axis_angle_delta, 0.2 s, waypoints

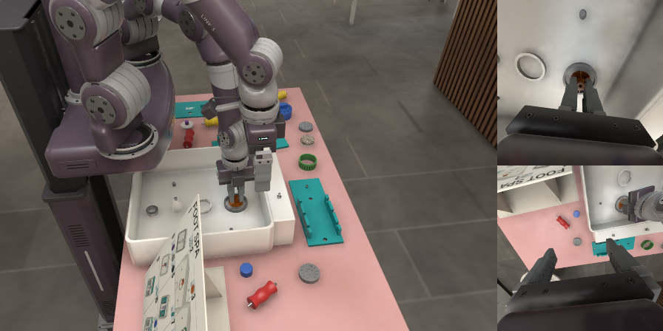R 324 -306 1113, 1 0 -100, 0 100 0, 94. L 295 -103 831, 0 0 -100, 100 9 0, 15. Base. Camera 230 -895 1637, 10 75 -66, 99 -13 0

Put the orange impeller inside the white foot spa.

right position: 0.0 0.0 0.0; rotation: 0.15 -0.99 -0.02 0.1
left position: 0.0 -0.1 -0.3; rotation: 0.18 0.98 -0.09 0.1; gripper: 1.3
base: 0.0 0.0 0.0
